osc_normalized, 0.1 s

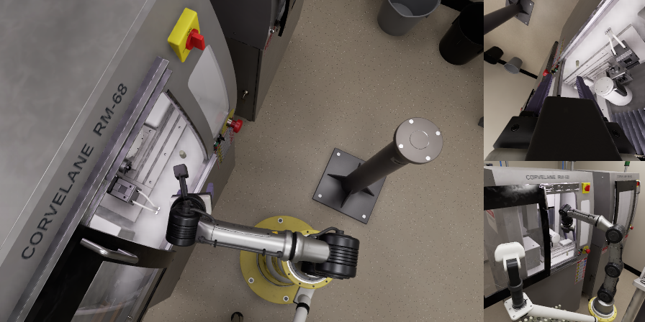R 349 -8 229, 17 -40 -90, 87 49 -5, 49. Camera 195 95 1236, 9 -20 -98, -90 -43 1

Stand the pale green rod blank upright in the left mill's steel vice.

[0.029, -0.008, -0.041, 0.023, -0.098, -0.176, 0.15]
